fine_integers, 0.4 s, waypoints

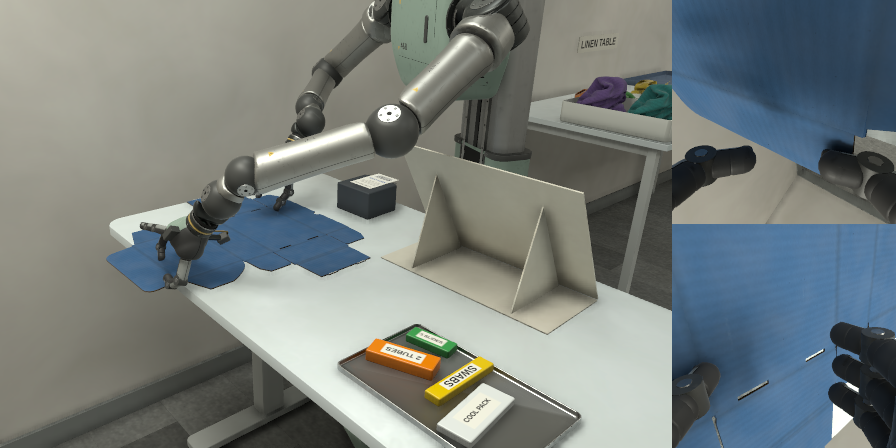R 473 -126 803, 61 23 -76, 71 28 65, 76, tips 0 -53 145, 23 38 147, 0 40 147, -23 38 147. L 764 156 771, 50 -42 -76, -10 84 -53, 37, tips 0 30 128, 23 -99 132, 0 -24 129, -23 -103 129. Base. Camera 822 1364 1361, -32 -87 -38, -94 34 2
47348,-12582,80270,14831,21666,7871,7558,0,-5309,14518,2303,3849,14662,0,4019,14667,-2303,3792,14663,76362,15566,77126,-3288,25487,-6991,3666,0,3005,12842,2303,-9904,13234,0,-2431,12949,-2303,-10253,12927,0,0,0

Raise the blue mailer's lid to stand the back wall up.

48255,-11487,80154,15280,21232,8088,7886,0,-6352,14548,2303,3078,14665,0,3247,14669,-2303,3022,14665,76284,15279,75134,-3302,25539,-7041,4042,0,2908,12868,2303,-10344,12818,0,-2840,13057,-2303,-10327,12844,9,5,2
